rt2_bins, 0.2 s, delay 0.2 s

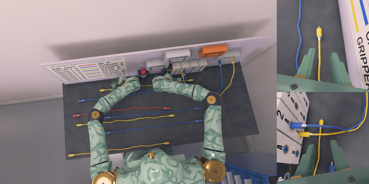R 580 -225 120, 17 -68 -72, -97 -25 1, 30. L 613 197 74, 19 65 -74, 97 -22 5, 30. Base. Camera 274 67 1305, 23 -3 -97, -13 -99 0

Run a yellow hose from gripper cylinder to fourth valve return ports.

0 129 130 119 128 128 123 186 129 133 121 131 130 133 185 128 128 128
